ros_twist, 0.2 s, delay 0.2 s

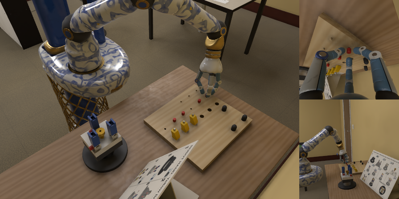R 506 308 50, 25 -29 -92, 95 23 19, 25, tips 0 -20 146, 18 10 147, -18 10 147. Base. Camera 873 -322 704, -54 45 -71, 66 75 -2

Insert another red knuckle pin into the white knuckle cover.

twist: {linear: {x: -0.001, y: 0.000, z: -0.002}, angular: {x: 0.00, y: 0.00, z: 0.00}}
gripper: {position: 0.024}
thumb: {thumb_x: 0.000, thumb_y: 0.008, thumb_z: 0.000}
index: {index_x: -0.005, index_y: -0.006, index_z: 0.004}
middle: {middle_x: 0.007, middle_y: -0.005, middle_z: 0.000}
cmd_vel: {linear: {x: 0.000, y: 0.000}, angular: {z: 0.00}}
